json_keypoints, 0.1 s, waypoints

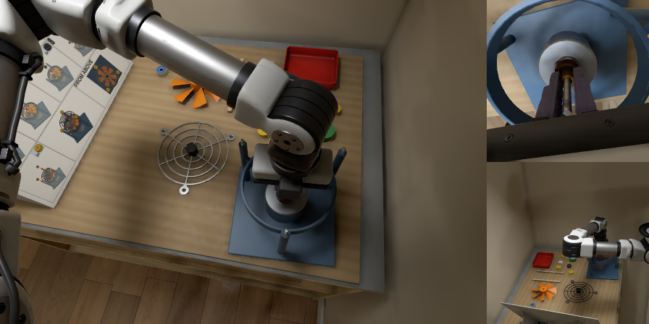R 466 -297 102, 0 0 -100, -11 -99 0, 14. Base. Camera 274 -255 605, 44 7 -90, 2 -100 -6
{"arm": {"points": [465.5, -296.6, 222.5, 467.5, -279.7, 102.5, 463.9, -313.7, 102.5]}, "base": [0.0, 0.0, 0.000]}

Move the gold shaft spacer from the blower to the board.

{"arm": {"points": [466.9, -297.9, 259.3, 467.3, -288.0, 139.3, 465.3, -307.9, 139.3]}, "base": [0.6, -0.7, -0.001]}
